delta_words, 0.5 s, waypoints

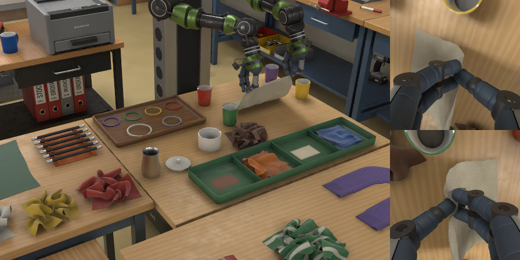R 215 875 1826, -10 98 16, -51 -19 84, 0, tips 0 -8 145, 12 5 147, -12 4 146. L 400 857 1937, -9 98 16, 61 18 -77, 0, tips 0 8 144, 12 -2 145, -12 -3 146. Base. Camera 1003, 1 50 86, 100 -1 0

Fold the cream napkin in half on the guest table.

R down 2 near 2 tipnear 1t500517491i500486493m500488494 L right 1 down 2 tipnear 1 tipright 1t500485492i500510495m500512494 B500500500
